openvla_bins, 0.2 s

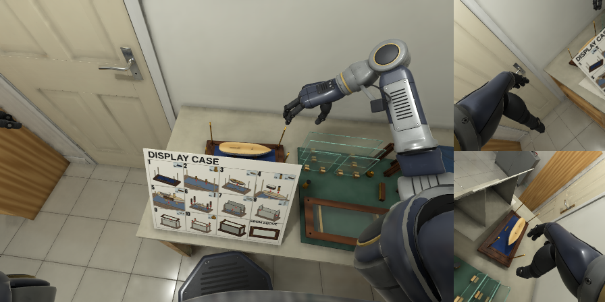R 233 -95 608, -3 48 88, -100 -7 0, 77, tips 15 1 124, 24 93 126, 7 93 125, -10 41 66, -21 39 60. L -453 -4 382, 8 38 92, -36 87 -32, 96, tips 15 12 123, 21 -106 124, 4 -106 125, -13 -107 122, -28 -104 102. Base. Head -9 56. Camera 1509, 0 -55 -84

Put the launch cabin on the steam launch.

147 125 117 133 150 168 207 128 128 128 128 128 128 128 128 128 128 128 128 128 128 128 128 128 128 128 128 128 255 128 128 128 128 128 128 128 128 128 128 128 128 128 128 128 128 128 128 128 128
